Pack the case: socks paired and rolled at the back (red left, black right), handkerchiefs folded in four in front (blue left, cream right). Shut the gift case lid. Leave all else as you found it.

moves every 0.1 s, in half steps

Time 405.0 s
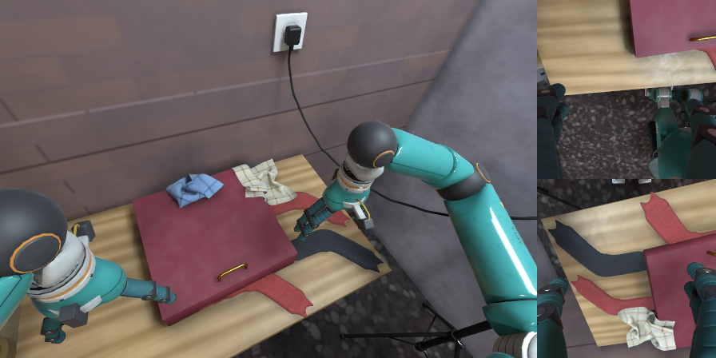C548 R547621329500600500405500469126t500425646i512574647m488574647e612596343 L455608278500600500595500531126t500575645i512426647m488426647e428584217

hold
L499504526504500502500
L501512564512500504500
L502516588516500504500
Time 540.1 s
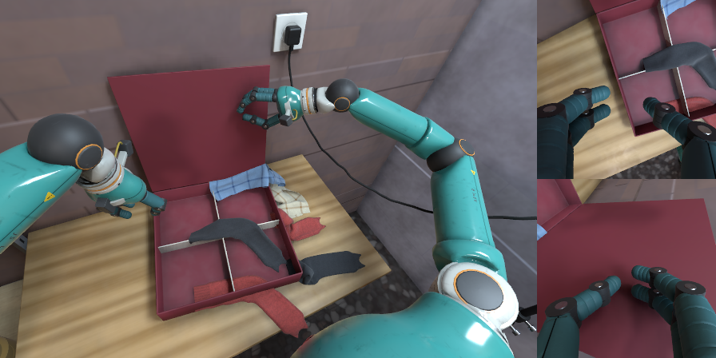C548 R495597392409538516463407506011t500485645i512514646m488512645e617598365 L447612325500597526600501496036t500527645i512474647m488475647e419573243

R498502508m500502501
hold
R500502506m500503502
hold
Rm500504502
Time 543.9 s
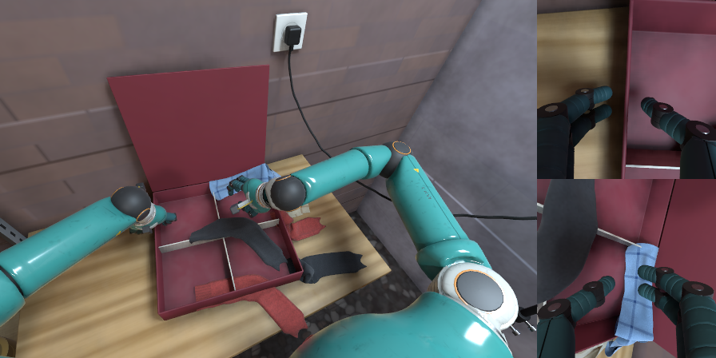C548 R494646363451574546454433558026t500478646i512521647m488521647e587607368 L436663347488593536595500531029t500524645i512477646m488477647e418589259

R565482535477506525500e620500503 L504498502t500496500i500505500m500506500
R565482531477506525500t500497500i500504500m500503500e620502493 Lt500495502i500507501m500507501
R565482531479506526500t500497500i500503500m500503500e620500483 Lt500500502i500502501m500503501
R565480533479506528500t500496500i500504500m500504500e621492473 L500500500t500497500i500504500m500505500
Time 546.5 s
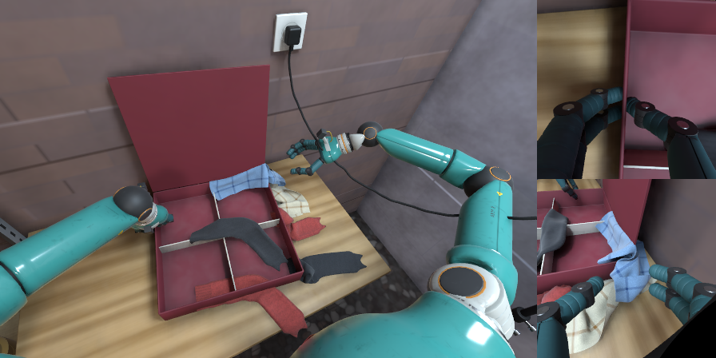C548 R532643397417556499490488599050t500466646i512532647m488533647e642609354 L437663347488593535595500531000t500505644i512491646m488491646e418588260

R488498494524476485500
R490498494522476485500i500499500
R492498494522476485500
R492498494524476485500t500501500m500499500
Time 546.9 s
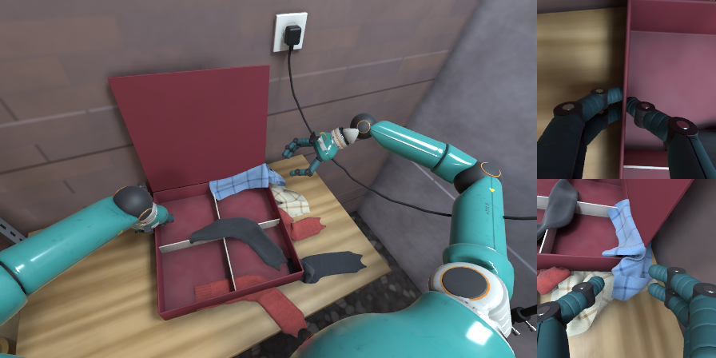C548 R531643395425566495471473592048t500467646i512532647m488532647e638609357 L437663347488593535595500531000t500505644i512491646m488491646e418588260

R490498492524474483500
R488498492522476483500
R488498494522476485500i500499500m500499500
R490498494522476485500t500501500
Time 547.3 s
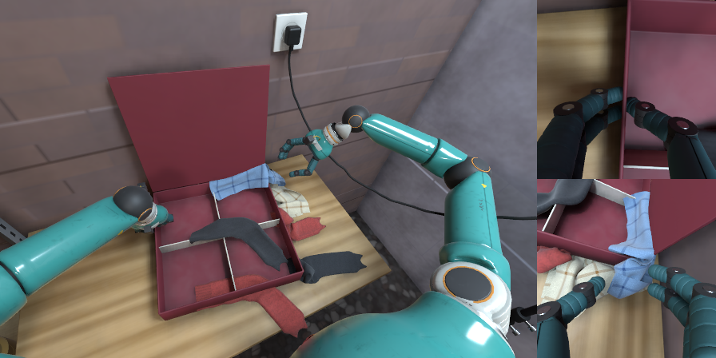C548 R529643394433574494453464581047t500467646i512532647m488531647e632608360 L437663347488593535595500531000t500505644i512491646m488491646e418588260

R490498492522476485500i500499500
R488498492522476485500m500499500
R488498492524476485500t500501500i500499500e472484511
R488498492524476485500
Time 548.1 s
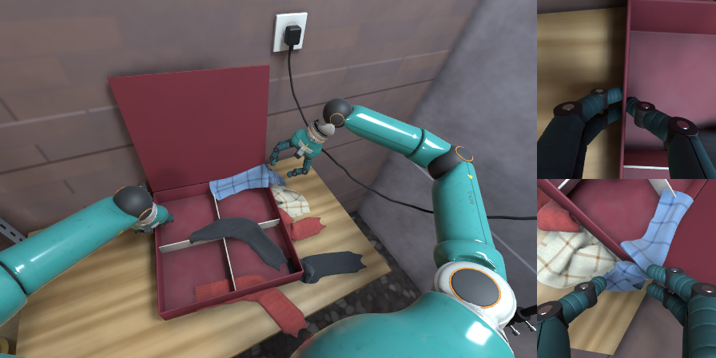C548 R524643390455589502419458540044t500469646i512530647m488530647e621604364 L437663347488593535595500531000t500505644i512491646m488491646e418589260

R490498490524476485500t500504499i500497499m500496499
R490498492524476485500t500501500i500499500m500499500
R490498492522476485500i500499500m500499500
R490498492522476485500t500500501
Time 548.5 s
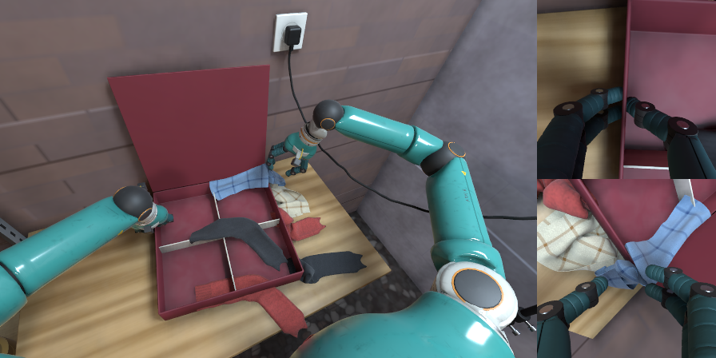C548 R522642389464593511409463517041t500471645i512528646m488528647e615602366 L437663347488593535595500531000t500505644i512491646m488491646e418589260

R490498492524476485500i500499500
R490502492522476485500t500501500
R490500492522476485500m500499500
R490500492524476485500t500502499
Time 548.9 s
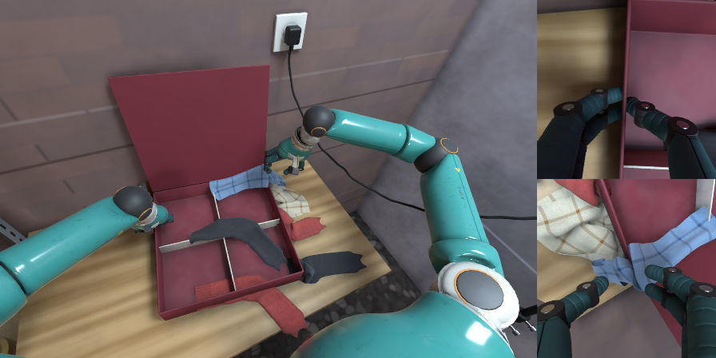C548 R520642387472594522404473494039t500472646i512528646m488528647e610600367 L437663347488593535595500531000t500505644i512491646m488491646e418589260

R490500490524476485500t500501500i500499500m500499500
R490500492522476485500t500501500
R490498492522478485500i500499500m500499500e478484502
R488498492522476485500t500501500
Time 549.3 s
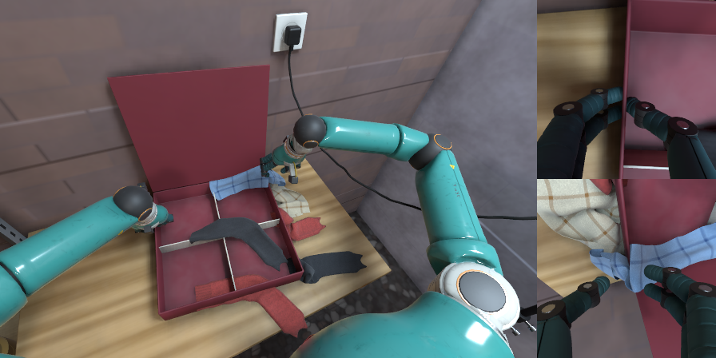C548 R518642386478591534405488473037t500473646i512527646m488527647e605598367 L437663347488593535595500531000t500505644i512491646m488491646e418589259

R490498492522476485500i500499500m500499500
R490502494522478485500
R490514498514486490500
R490528508t500501500
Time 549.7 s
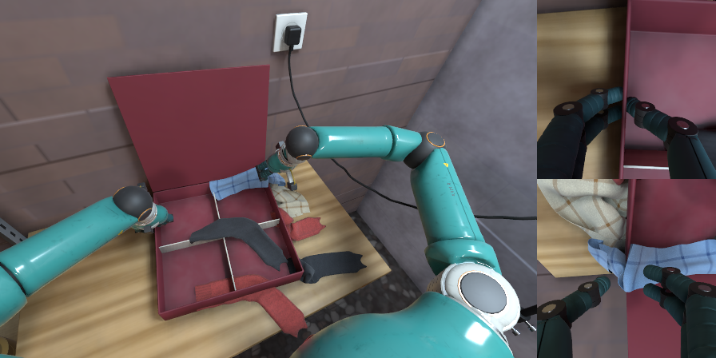C548 R516644385481588543409500459036t500473646i512526646m488526647e601597367 L437663347488593535595500531000t500505644i512491646m488491646e418589259

R490534512t500500499i500499500m500499500
R490534512t500499500 Lt500474482i500527485m500527485
R488532512t500499500
R488532512
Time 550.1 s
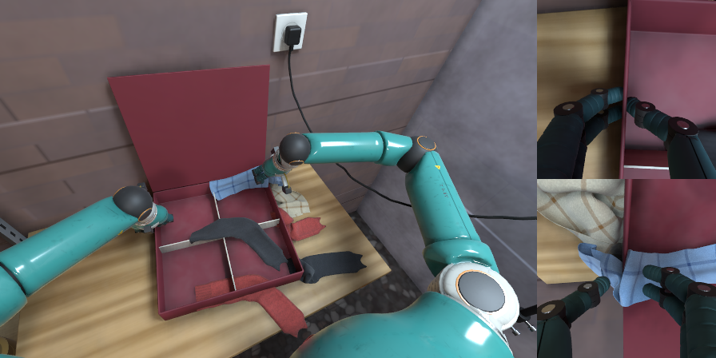C548 R513651388481589543408500460035t500473645i512526646m488526647e599601368 L437663347488593535595500531000t500506644i512491646m488491646e418589259

R488532512t500504499i500498499m500497499
R492528512t500500501i500501500m500499500
R496518508t500500501i500500501
Ri500500501
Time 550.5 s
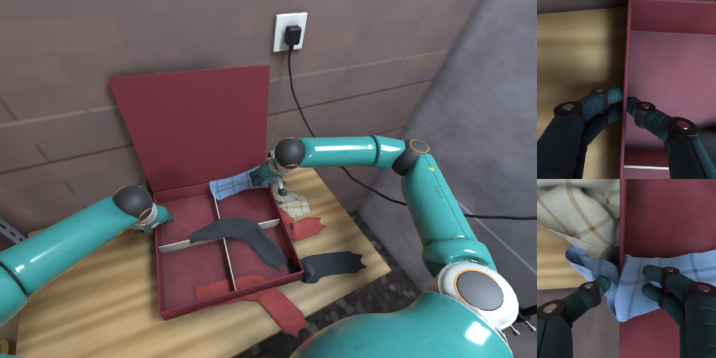C548 R512656390481589543408500460034t500474646i512526647m488525646e597604368 L437663347488593535595500531000t500506644i512491646m488491646e418589259

hold
R500500500
Rt500502499
R500500504t500505498i500497499m500497499
R500500508t500505500i500496500m500497500
Rt500504500i500495500m500496500
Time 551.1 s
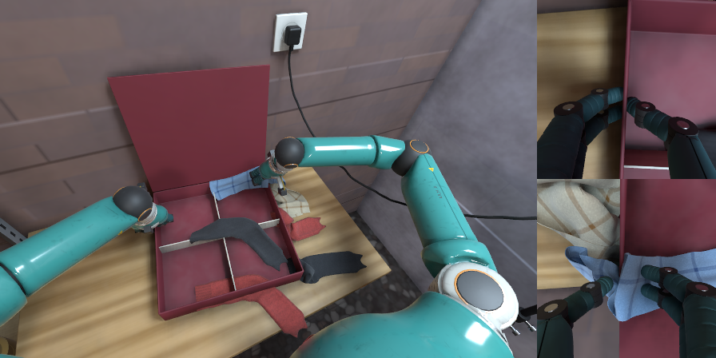C548 R511656391481588543408500460028t500477645i512523646m488523646e597605368 L437663347488593535595500531000t500506644i512491646m488491646e418589259

R500500502t500504500i500495500m500496500
Rt500505500i500495500m500496500
Ri500495500m500496500
Rt500504500i500495500m500496500
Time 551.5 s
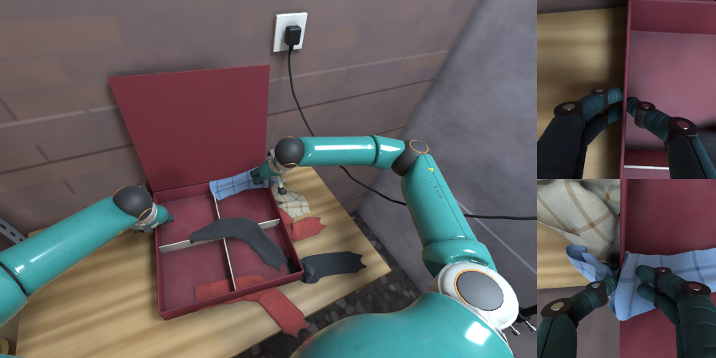C548 R511656391481588543408500460018t500482645i512517647m488519646e597605368 L437663347488593535595500531000t500506644i512491646m488491646e418589259

Rt500504500i500495500m500496500
Rt500505500i500495500m500496500
Ri500495500m500496500
Rt500505500i500495500m500496500
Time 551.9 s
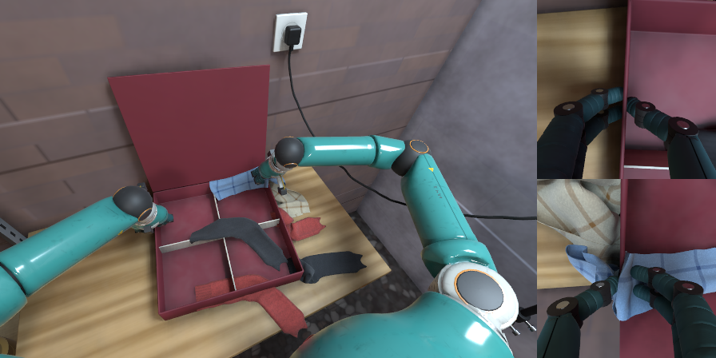C548 R511656391481588543408500460009t500486646i512512647m488514646e597605368 L437663347488593535595500531000t500506644i512491646m488491646e418589259

Rt500505500i500495500m500496500
Rt500506500i500494500m500496501
Rt500502499i500494500m500495500
Rt500501499i500494500m500495500
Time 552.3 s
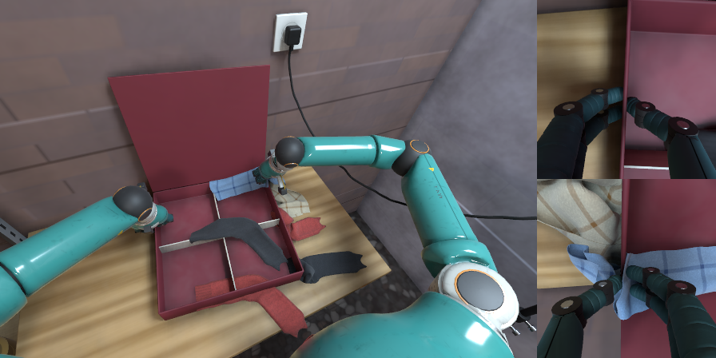C548 R512656391481588543408500460004t500488647i512507648m488510647e597605368 L437663347488593535595500531000t500506644i512491646m488491646e418589259

R498500500i500493499m500494500
R498492500m500494500
R496482500m500494499
R494476502t500507497i500493496m500495497
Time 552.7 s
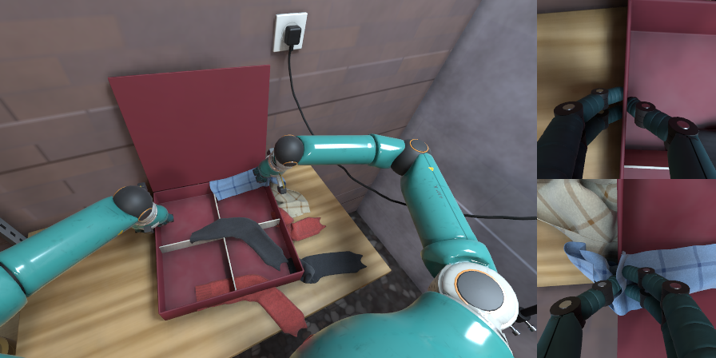C548 R511654391481588543408500460000t500488646i512503648m488504647e597604368 L437663347488593535595500531000t500506644i512491646m488491646e418589259

R492476502t500520490i500484491m500486492
R494476500t500530482i500476486m500479488
R496478500t500533479i500473484m500477486e494480498
R496486500t500532479e496484498
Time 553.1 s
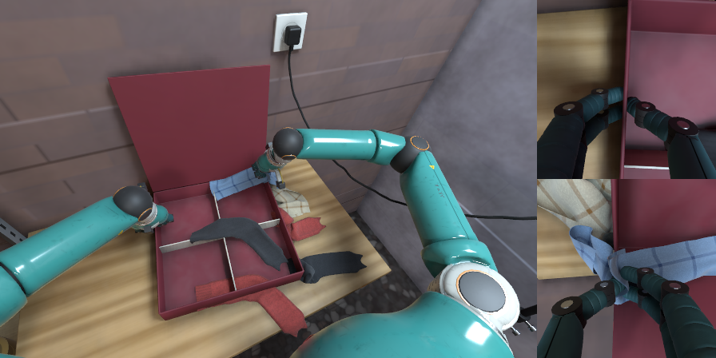C548 R509649391481588543408500460000t500491645i512502647m488501645e595601368 L437663347488593535595500531000t500506644i512491646m488492646e418588260

R498494500e498496500
hold
hold
hold
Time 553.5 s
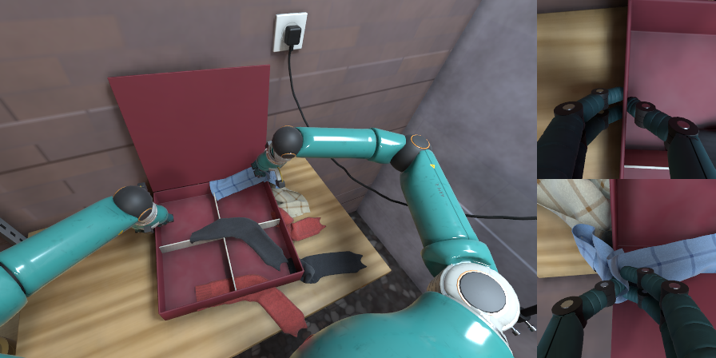C548 R509648391481588543408500460000t500491645i512502647m488501645e595600368 L437663347488593535595500531000t500506644i512491646m488492646e418589259

hold
hold
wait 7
R494490498
R488478498
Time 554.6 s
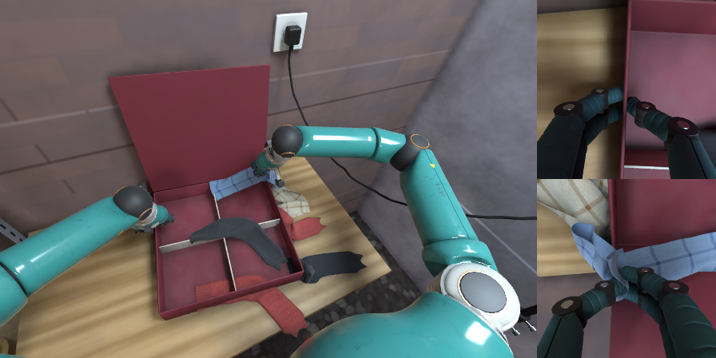C548 R509648391481588543408500460000t500491645i512502647m488501645e594600368 L437663347488593535595500531000t500506644i512491646m488492646e418589259

R484472498
R486474498
R486474498 Lt500474483
R486474498
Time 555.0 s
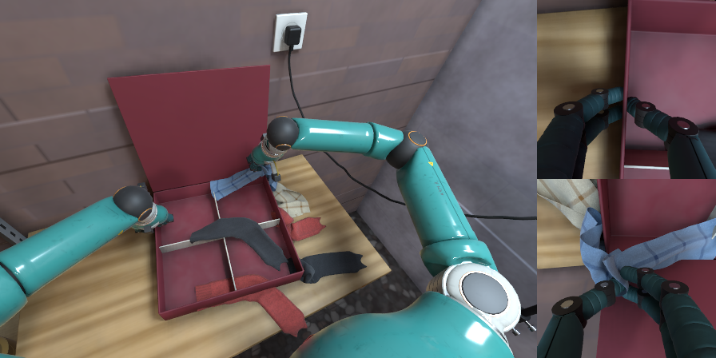C548 R505641391481588543408500460000t500491645i512501647m488501645e591598367 L437663347488593535595500531000t500506644i512491646m488492646e418589259

R492484498
hold
hold
hold
hold
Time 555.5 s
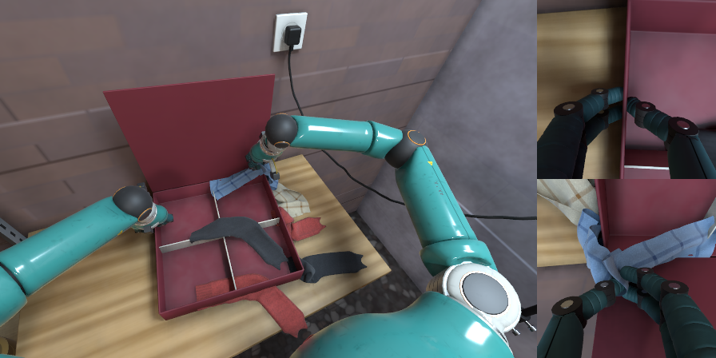C548 R505640391481589543408500460000t500491645i512501647m488501645e590597367 L437663347488593535595500531000t500506644i512491646m488492646e418589259

R488486498
R480474496
R476470493 L502498500
R476472491
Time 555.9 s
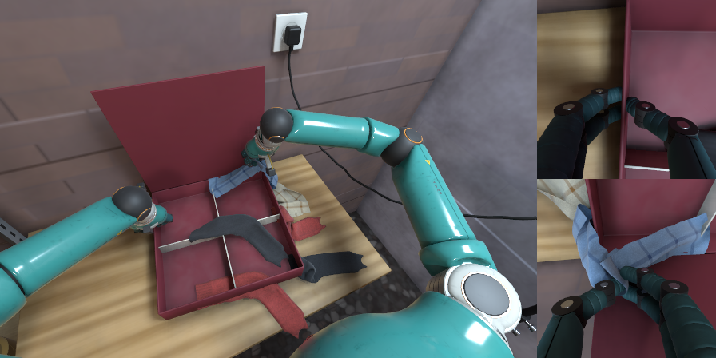C548 R501636390482589543408500460000t500491645i512501647m488500645e587595367 L436663347488593535595501532000t500506644i512491646m488492646e418589259

R476472491
R476472491
R484482492 Lt500475484i500528484
hold
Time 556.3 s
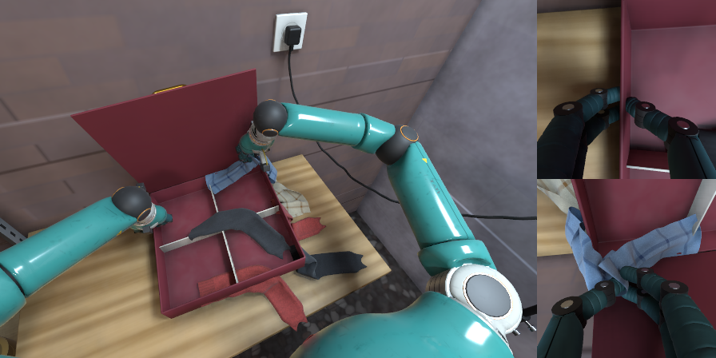C548 R498631389482589543408500460000t500491645i512501647m488500645e582593366 L436664347488593535595500532000t500506644i512490647m488492646e418589259

R496498496
R496498498
hold
hold
R504508500
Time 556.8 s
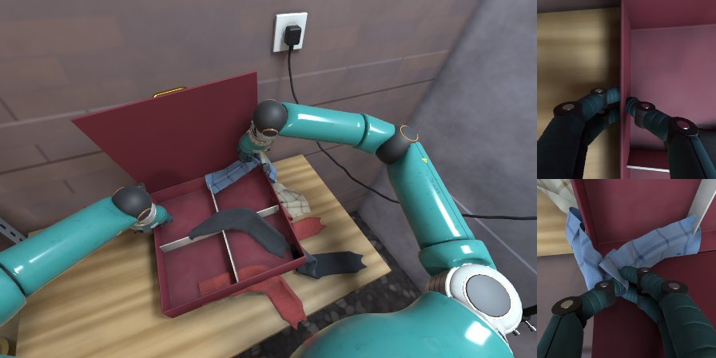C548 R498631389482588543408500460000t500491645i512501647m488500645e582593366 L436664347488593535595500532000t500506644i512490647m488492646e418589259

R514518502
R520522506
R520522508
R520522506
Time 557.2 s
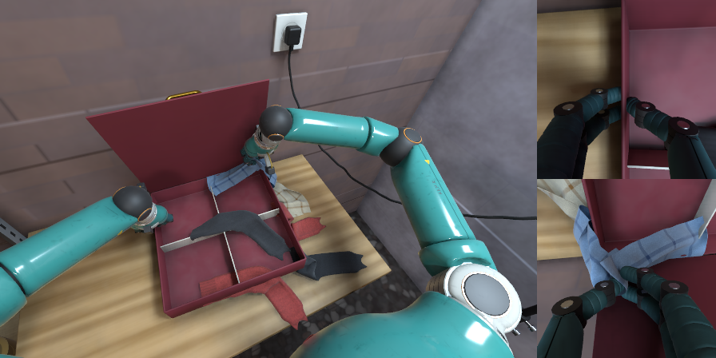C548 R502636391481588543408500460000t500491645i512501647m488500645e586595367 L437663347488593535595500532000t500506644i512491647m488492646e418589259

R520520506
R516516506e518498502
R512512504e514498500
R512510504
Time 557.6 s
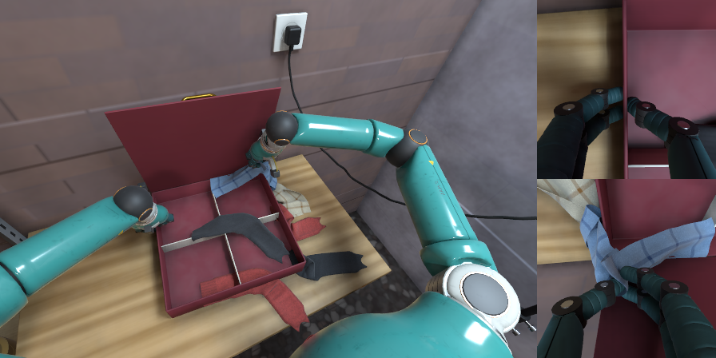C548 R505639392481588543409500460000t500491645i512501647m488500645e590596367 L437663347488593536595500531000t500506644i512491646m488493646e418589259

R512514504t500527484i500477487m500482490
R512514506t500522488i500482490m500487492
R512514506t500516492i500486493m500491495
R512514504i500487493
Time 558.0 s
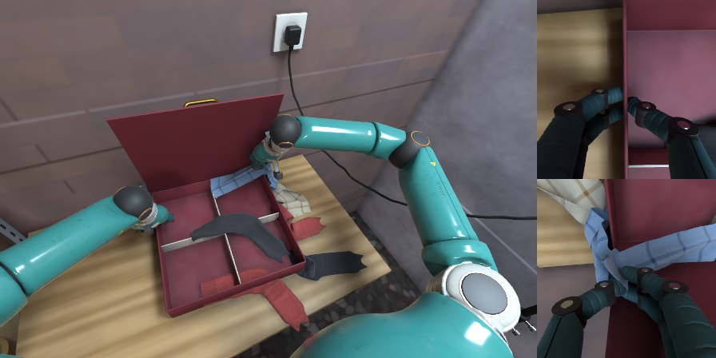C548 R507642393481588543409500460000t500491645i512502647m488501645e593598367 L437663347488593536595500531000t500507644i512491646m488493646e418589259

R512514504
Rt500516492
R502502502
hold
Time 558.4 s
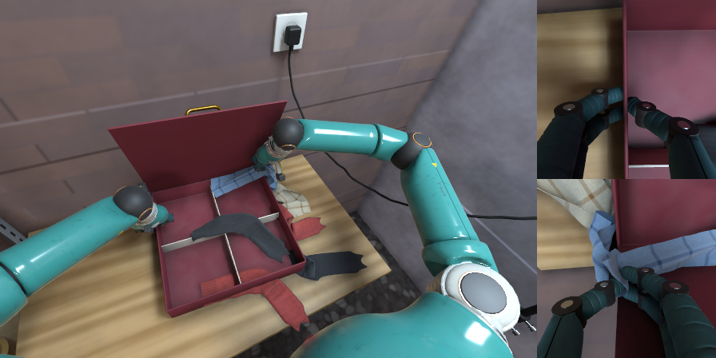C548 R509644393481588543409500460000t500491645i512502647m488501645e594599368 L437663347488593535595500531000t500507644i512491646m488493646e418589259

hold
hold
R500494502
R500486502
R500482502t500517492i500485493m500489495
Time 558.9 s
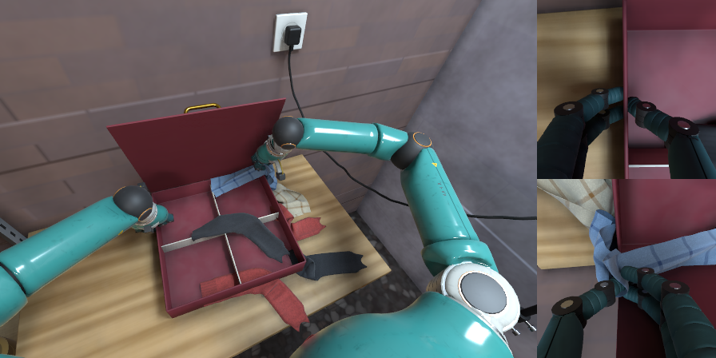C548 R509643393481588543409500460000t500491645i512502647m488501645e594598368 L437663347488593535595500531000t500507644i512491646m488493646e418589259

R502482502t500520489i500482491m500487493
R504486502t500522488i500481490m500486492
R502488502
R502492502
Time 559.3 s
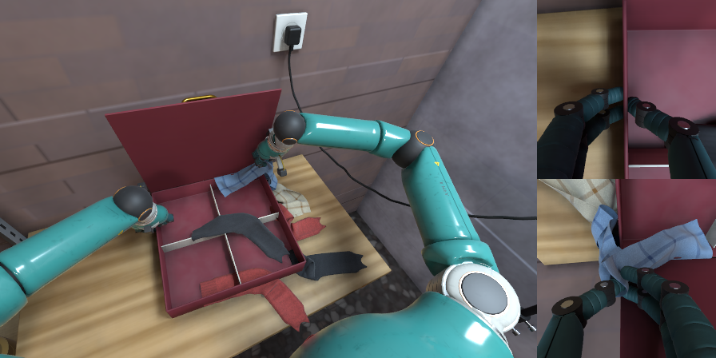C548 R509640394481588543408500460000t500491645i512502647m488501645e595597367 L437663347488593535595500531000t500507644i512491646m488493646e418589259

Rm500486492
Rt500520489i500483491m500488493
Rt500515492i500487493m500491495
hold
R498496500
R498486500
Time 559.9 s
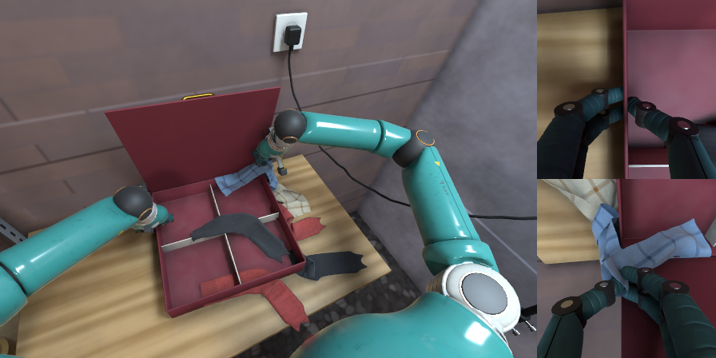C548 R509639394481588543408500460000t500491645i512502647m488501645e594597367 L437663347488593535595500531000t500507644i512491646m488493646e418589259

R498478500
R500476500t500516492i500486493
R500480500
hold
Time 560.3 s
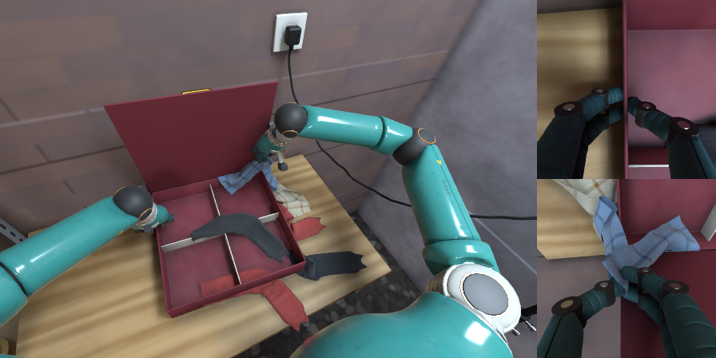C548 R509635394481588543408500460000t500491645i512502647m488501645e594595367 L437663347488593535595500531000t500507644i512491646m488493646e418589259

hold
hold
hold
R500490500
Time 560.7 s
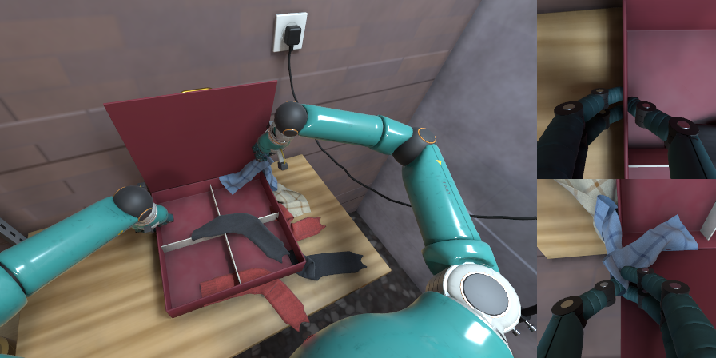C548 R509634394481588543408500460000t500491645i512502647m488501645e594595367 L437663347488593535595500531000t500507644i512491646m488493646e418589259

R500480500
R500474500t500517492i500485493m500489495
R500476500
R500486500t500515492i500486493m500491495
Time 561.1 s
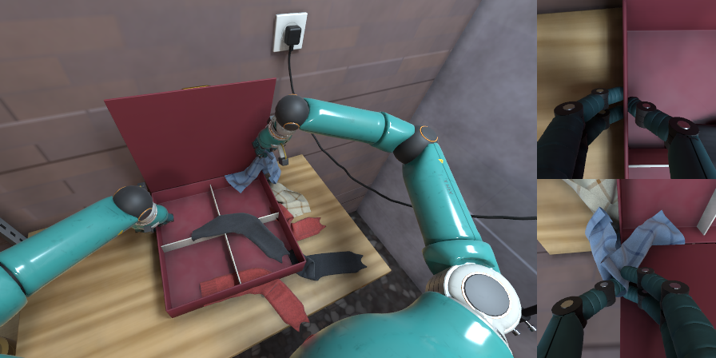C548 R509630394481588543409500460000t500490645i512502647m488501646e593593367 L437663347488593536595500531000t500507644i512491646m488493646e418589259

hold
Rt500516492
hold
Li500528483m500525486
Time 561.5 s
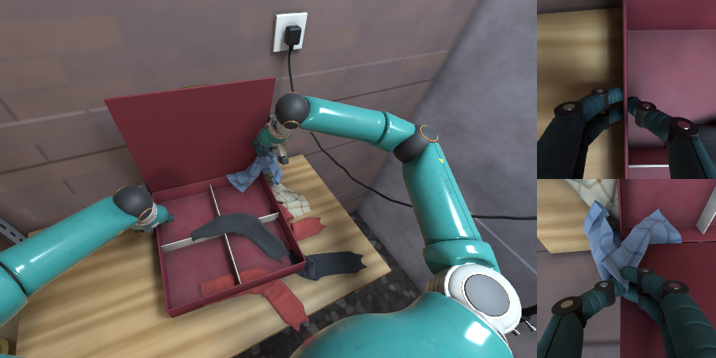C548 R509629394481588543408500460000t500490645i512502647m488501645e593592367 L437663347488593535595500531000t500507644i512491646m488493646e418589259

hold
R500492500
R500484500
R500476500
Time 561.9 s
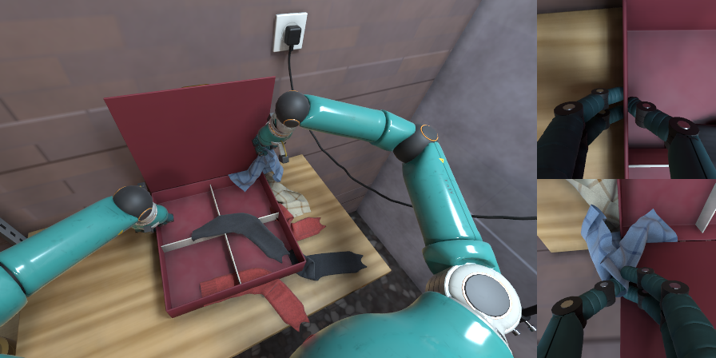C548 R509628394481588543408500460000t500490645i512502647m488501645e593592367 L437663347488593535595500531000t500507644i512492646m488493646e418589259

R502476500
R502484498
Rt500517492m500490495
R500496500t500520489i500483491m500487493
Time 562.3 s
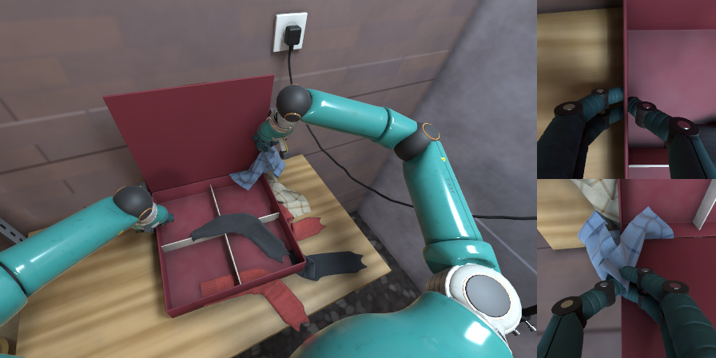C548 R509625394481589542409500460000t500491645i512502647m488502645e593590366 L437663347488593535595500531000t500507644i512492646m488493646e418589259

Rt500523487i500480489m500484491
Rt500526484i500478487m500482489
Rt500529481i500475485m500480488
Rt500531479i500474483m500478486
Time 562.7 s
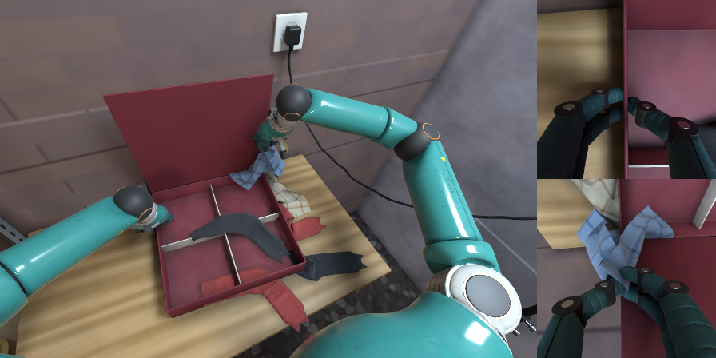C548 R509625394481589543409500460000t500491645i512502647m488501645e593590366 L437663347488593535595500531000t500507644i512492646m488493646e418589259

R506494502i500473483
R514490506
R520486508e518488498
R522484506
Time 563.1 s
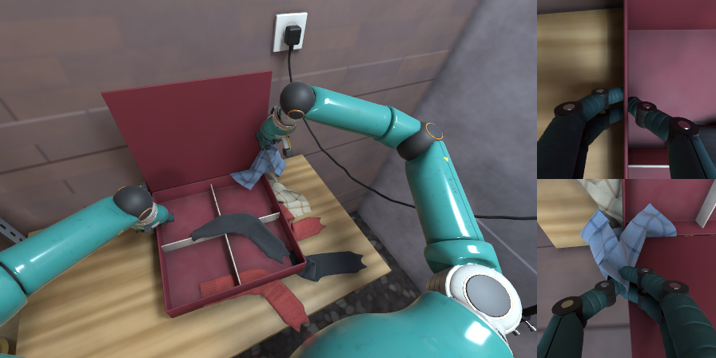C548 R511623395481589543408500460000t500491645i512502646m488501645e595589366 L437663347488593536595500531000t500507644i512492646m488493646e418588259

R520484506
R520488506
R514488506
hold
